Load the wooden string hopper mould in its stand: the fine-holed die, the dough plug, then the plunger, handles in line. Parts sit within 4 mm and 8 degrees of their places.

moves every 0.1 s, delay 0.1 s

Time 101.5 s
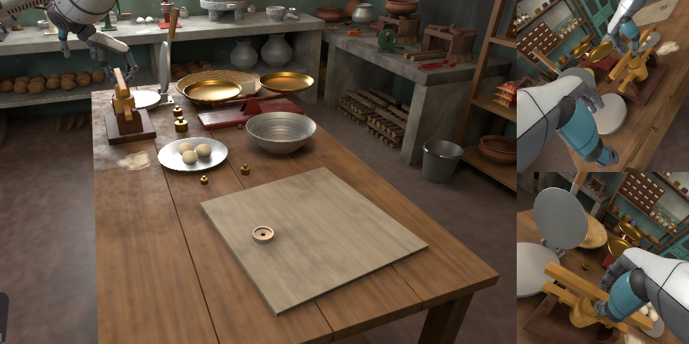C532 R382609582500600500593500538017t522540653i530577654m506578654e424510488 L332601632500600500401500511090t521497653i530387655m506387655e209571587

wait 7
R500501499
hold
hold
hold
R499502500
hold
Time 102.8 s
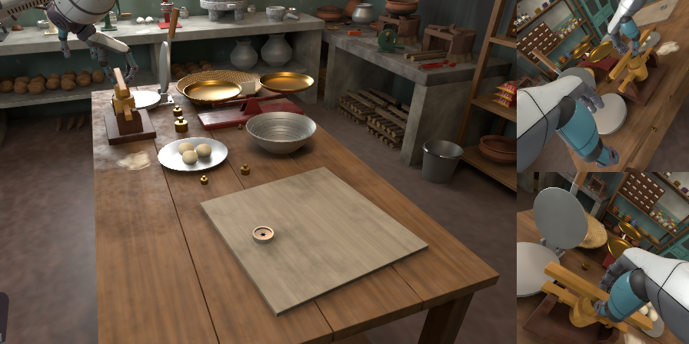C532 R382609582500600500593500538017t522540653i530577654m506578654e424510488 L332601632500600500401500511090t521497653i530387655m506387655e209571587

R500502500
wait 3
Rt502517495m500494498
hold
hold
R500501500
Rt502513496i500492497m500496498
Rt501504499i500497499m500498499
Rt500499500i500501500m500501500
hold
Rt500499500i500501500m500501500
Rt500499500m500501500
Rt500497500i500503500m500503500
Rt500492500i500508500m500507500
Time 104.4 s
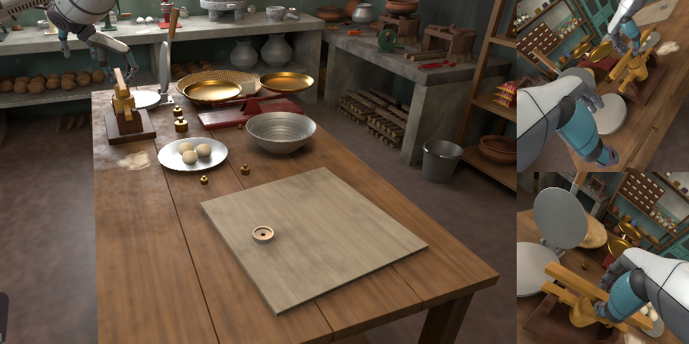C532 R382609582500600500593500538021t522538653i530579654m506580654e424510488 L332601632500600500401500511090t521497653i530387655m506387655e209571587

Rt500489500i500513500m500510500
Rt500489500i500516500m500510500
Ri500507501m500507501
Ri500500501m500502501
R500499500t500498500m500501500
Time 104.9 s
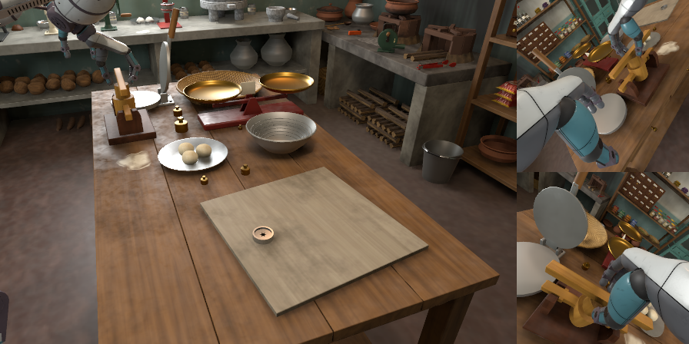C532 R382609582500600500593500538048t521525653i530595654m506592654e424510488 L332601632500600500401500511090t521497653i530387655m506387655e209571587

R500496500t500495500i500502500m500504500
R500491500t500492500i500507500m500507500
R499484499t500490500i500510500m500510500
R499477499t500489500i500510500m500510500
R501471498t500489500i500511500m500511500
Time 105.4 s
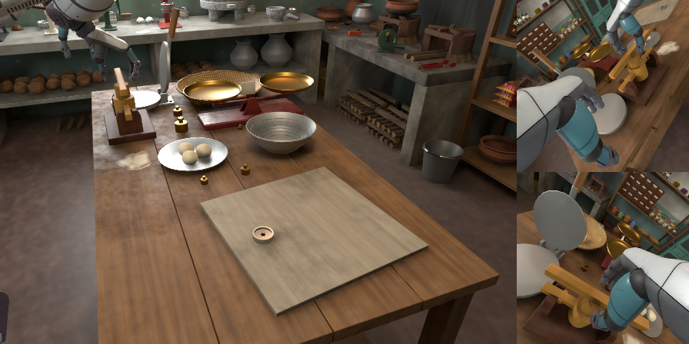C532 R382605582500600500593500538062t521517653i530599655m506599655e424508487 L332601632500600500401500511090t521497653i530387655m506387655e209571587

R503468496t500489500i500511500m500511500
R509470490499498500500t500489500i500511500m500511500e508489478
R515475484499496500500t500491500m500508500
R521485478500496500500t500495500
R524491475500496500500
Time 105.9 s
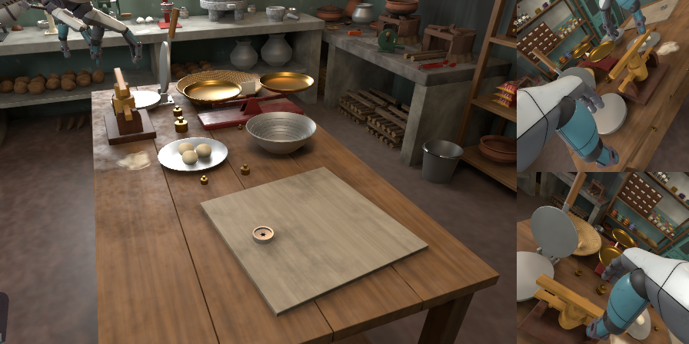C532 R385590578500600500591500540096t521500653i530616655m506616655e426502478 L331601632500600500401500511090t521497653i530387655m506387655e209571587

R524497473500495500500
R524497474500495500500
R524497474499495500500e516511458
R525496473499496500500
R526497472500496501500
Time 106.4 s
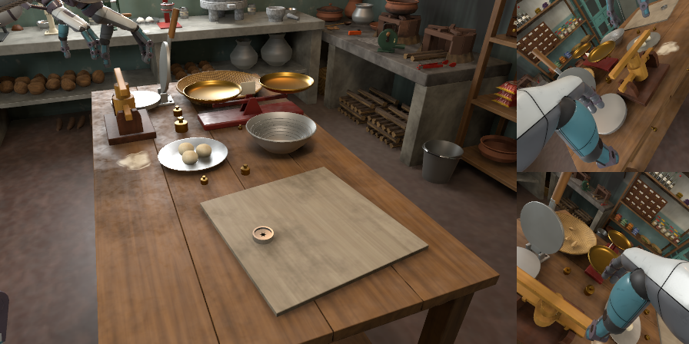C532 R398587564500600500588500548099t521498653i530617655m506618655e435504456 L332601632500600500401500511090t521497653i530387655m506387655e209571587

R525496472500496501500
R522496476500496500500
R516497481500496500500
R511498488
R508499493499499500500
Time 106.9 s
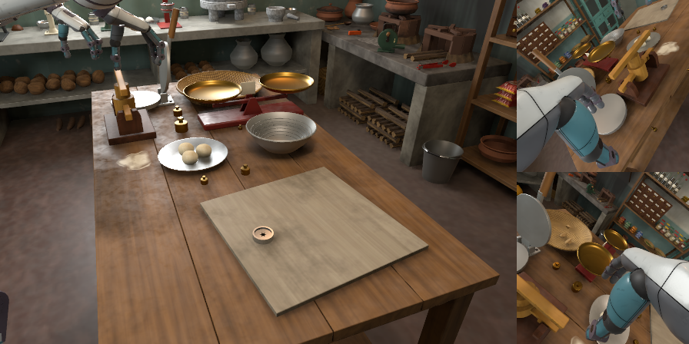C532 R410585551500600500584500555099t521498653i530617655m506618655e440510435 L332600632500600500401500511090t521497653i530387655m506387655e209571587

hold
hold
R500500500
hold
hold
